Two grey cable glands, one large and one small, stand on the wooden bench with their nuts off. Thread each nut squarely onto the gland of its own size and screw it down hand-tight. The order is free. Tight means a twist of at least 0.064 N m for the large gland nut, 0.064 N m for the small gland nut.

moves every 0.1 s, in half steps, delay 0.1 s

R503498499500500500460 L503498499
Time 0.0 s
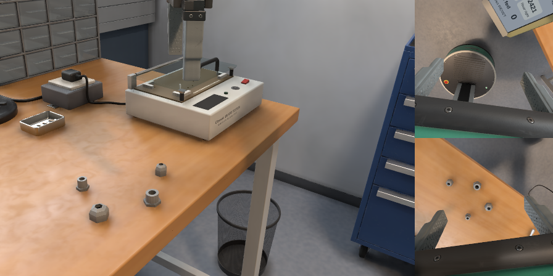C526 R494540382501600500525500403110e579485421 L466534257500600499474501597110e515509185

R499510506500486500460
R495528522499466502460
R490548537499444502460
R484566550502424501500
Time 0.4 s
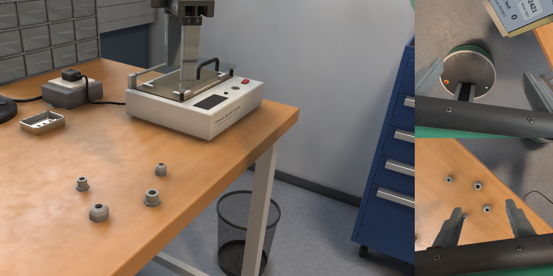C526 R492546386500600500547500412039e578492425 L466534257500600499474501597110e515509185

R482578555502412501500e487552523
R483580556502410501500
R485580553502410501500
R486584551502408501500
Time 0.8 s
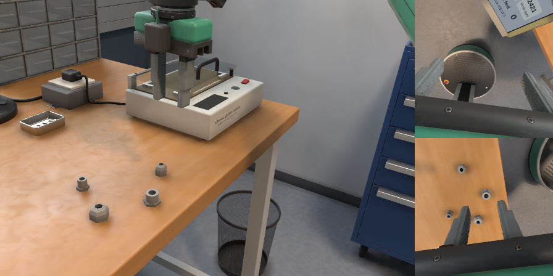C526 R488564398500600499592500460038e576502429 L466534257500600499474501597110e515509185

R485586548502410501500
R487588544502410501500
R491580533502418501500
R495568522502432501500 L503498497
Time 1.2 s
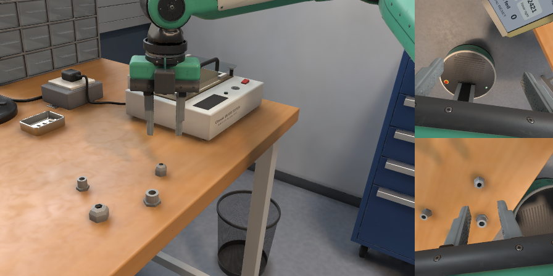C526 R485583408500600499597500524038e573508431 L466534257500600499474501597110e515509185

R499548513502452501500
R502530505502470501500
R503514499502484501500
hold
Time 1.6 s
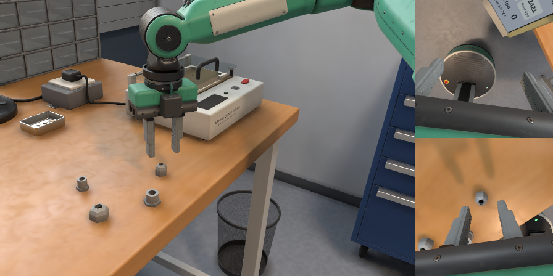C526 R484591409500600500587500549038e572510431 L466534257500600499474501597110e515509184

R503498499
hold
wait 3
R503494497
hold
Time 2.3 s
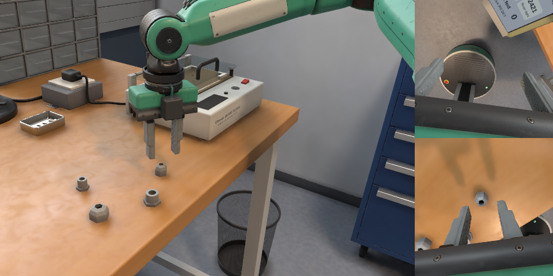C526 R485591409500600500587500549038e572509431 L466534257500600499474501597110e515509184

hold
hold
R498512499500498500500
R496526498
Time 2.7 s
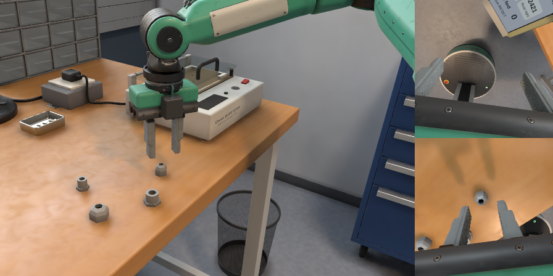C526 R484591409500600500587500549038e571510431 L466534257500600499474501597110e515509184

R496534498499498502500
R499536497
R503528499
R503518499
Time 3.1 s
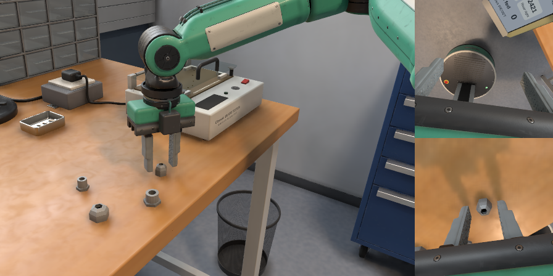C526 R484599409500600500587501550038e569512432 L466534257500600499474501597110e515509184

R503508499
R503504499
hold
hold
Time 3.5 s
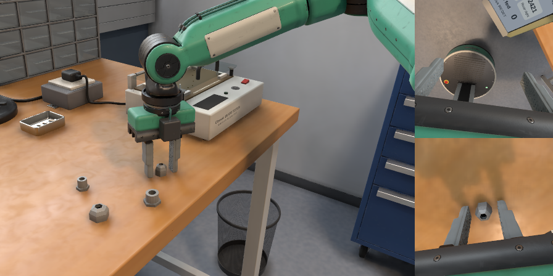C526 R484601409499600500587501550038e568512432 L466534257500600499474501597110e515509184

R503496499500500500462
hold
hold
hold
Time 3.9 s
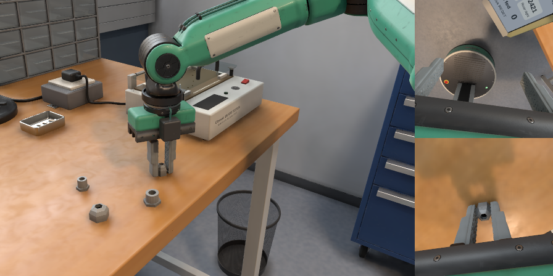C526 R484601409500600500587501550020e568512432 L466534257500600499474501597110e515509184

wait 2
R501474498500492500500
R498450495503482499500
R482434487503462499500
R461434476500442500500
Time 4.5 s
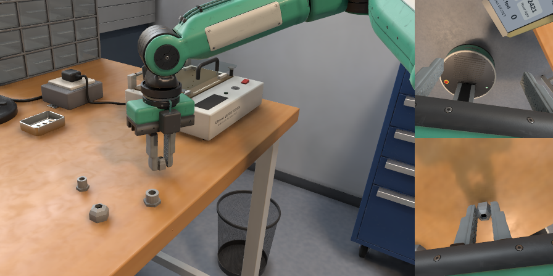C526 R483594409500600501581500558020e569512432 L466534257500600499474501597110e515509184

R439452466498432499500
R422474458498432499500
R415490455500432500500
R417498456502434501500
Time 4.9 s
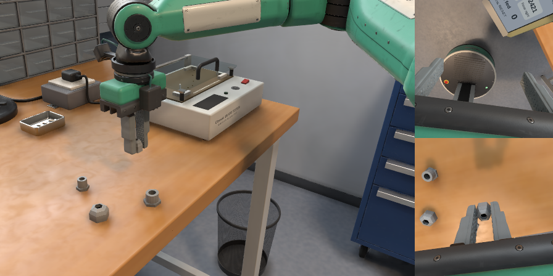C526 R468585402500600500544500590020e554527432 L466534257500600499474501597110e515509185

R430502462502444501500
R446502469500456500500
R466502478500470500500
R482504487499482502500
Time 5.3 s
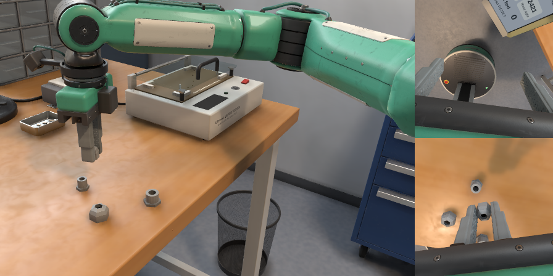C526 R454586395501600500507500600020e540541428 L466534257500600499474501597110e515509184

R492502494501490503500
hold
hold
hold
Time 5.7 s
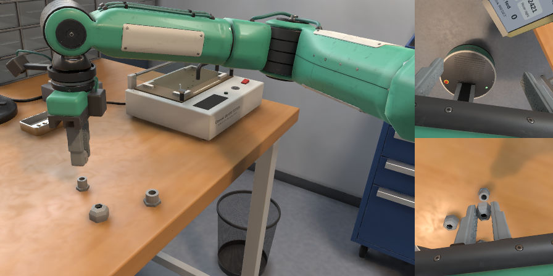C526 R452587394500600501500499600020e538542427 L466534257500600499474501597110e515509184

R503510499500502500500
R500522500
R500530500
R502530501
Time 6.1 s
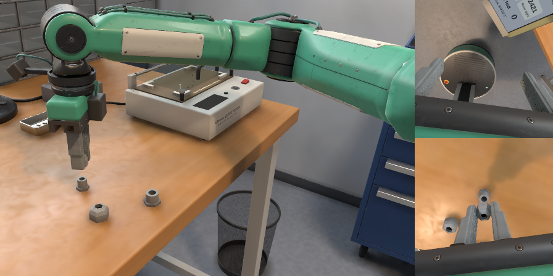C526 R451590394500600500501500600020e538543427 L466534257500600499474501597110e515509184

R502522501
R503510499
R503504497
hold
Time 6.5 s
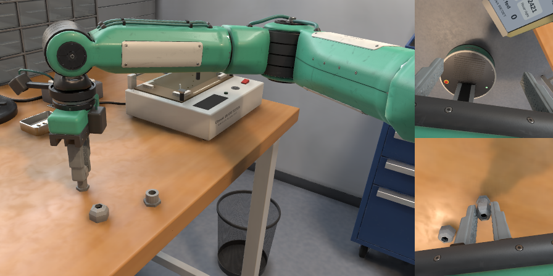C526 R451595394500600500501500600020e539543427 L466534257500600499474501597110e515509184

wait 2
R503498499
R503500499
R503502499
R501504498
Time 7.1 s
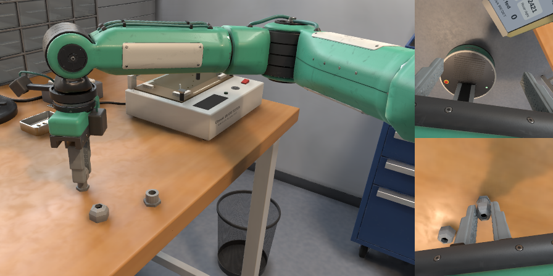C526 R451595394500600500501500600020e539543427 L466534257500600499474501597110e515509184

R501506498
R503508499
hold
hold
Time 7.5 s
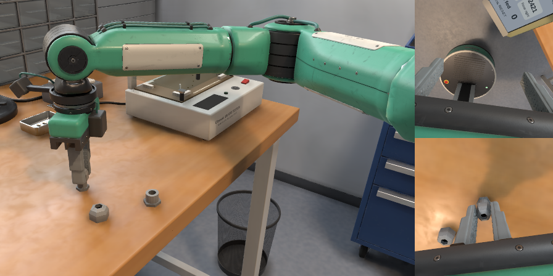C526 R451596394499600500501500600020e539543427 L466534257500600499474501597110e515509184

hold
R501492498
R503480497
R503482497
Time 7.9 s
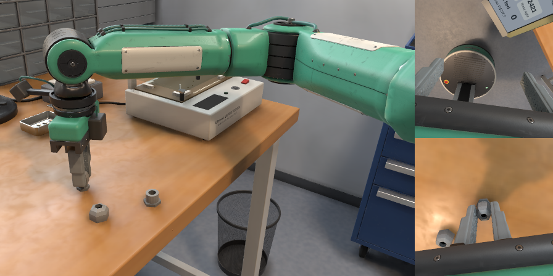C526 R451596394500600500501500600020e539543427 L466534257500600499474501597110e515509184

hold
R503498499498500499500
hold
hold
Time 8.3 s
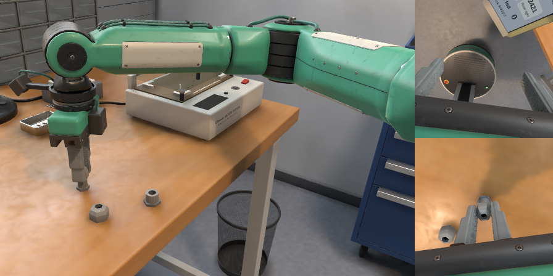C526 R451595394500600500501500600020e539543427 L466534257500600499474501597110e515509184

R502498501502500501500
R502500501
R503502499
R503504499
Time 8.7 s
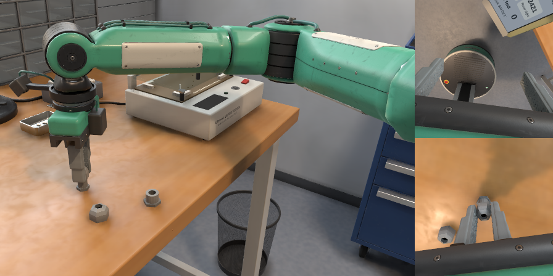C526 R451595394500600500501500600020e539543427 L466534257500600499474501597110e515509184

R503506499
R503506499
hold
hold
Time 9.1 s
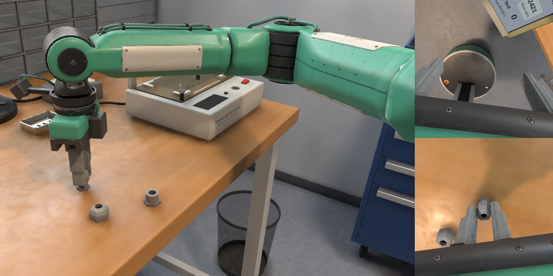C526 R451597394500600500501500600020e539543427 L466534257500600499474501597110e515509184

hold
R503502499
R503506499
R503508499
R503508499500504500500
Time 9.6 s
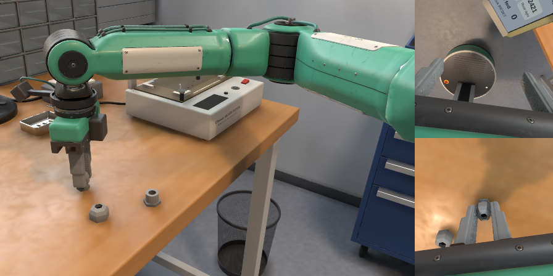C526 R451598394500600500501500600020e539544427 L466534257500600499474501597110e515509184

R503508499500532500500
R503508499500564500500
R503508499500590500500
R503508499500604500500
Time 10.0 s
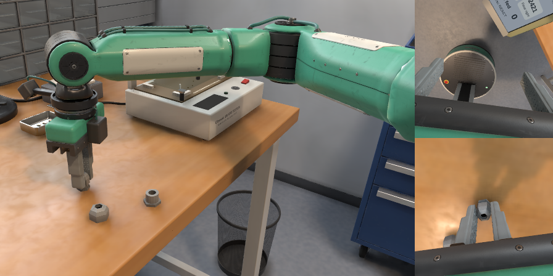C526 R451598394499600500532500595020e539544427 L466534257500600499474501597110e515509185

R503508499500610500500
R503508499501612498500
R503508499501614498500
R503508499500612500500
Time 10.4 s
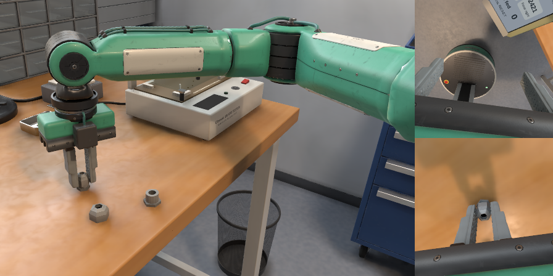C526 R451598394500600500591500541020e539544427 L466534257500600499474501597110e515509185

R503508499500610500500
R503508499500612500500
R503508499500612500500
R503508499500612500500e495502498
